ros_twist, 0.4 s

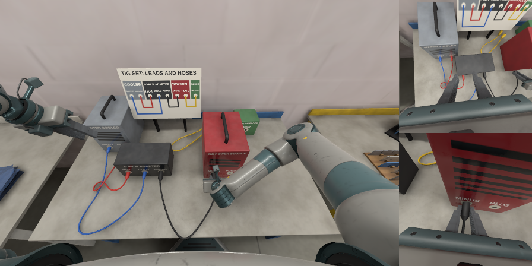R 458 -78 883, 59 1 -81, 3 -100 0, 24. L 481 417 1220, 35 -16 -92, 2 -98 18, 42. Base. Head 0 50. Camera 132 2 1649, 64 0 -77, 0 -100 0

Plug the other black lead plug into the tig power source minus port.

right_twist: {linear: {x: -0.002, y: 0.000, z: 0.000}, angular: {x: -0.01, y: -0.01, z: -0.01}}
right_gripper: {position: 0.040}
left_twist: {linear: {x: 0.000, y: 0.000, z: 0.000}, angular: {x: 0.00, y: 0.00, z: 0.00}}
left_gripper: {position: 0.042}
cmd_vel: {linear: {x: -0.001, y: 0.000}, angular: {z: 0.000}}
head: {pan: 0.00, tilt: 0.00}
